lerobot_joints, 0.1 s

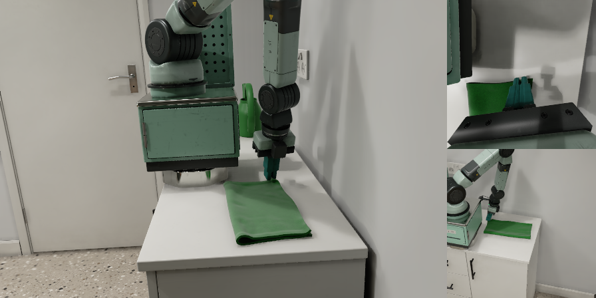R joints -44 54 12 135 17 6 22, 107 203 832, -30 -7 -95, -23 97 0, 3. Camera 1075 78 1174, -96 1 -27, 2 100 -5
{"j1.pos": -43.7, "j2.pos": 54.0, "j3.pos": 11.8, "j4.pos": 135.3, "j5.pos": 16.6, "j6.pos": 5.9, "j7.pos": 21.6, "grip.pos": 4}

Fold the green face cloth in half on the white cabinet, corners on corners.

{"j1.pos": -43.7, "j2.pos": 54.0, "j3.pos": 11.8, "j4.pos": 135.3, "j5.pos": 16.6, "j6.pos": 5.8, "j7.pos": 21.6, "grip.pos": 37}
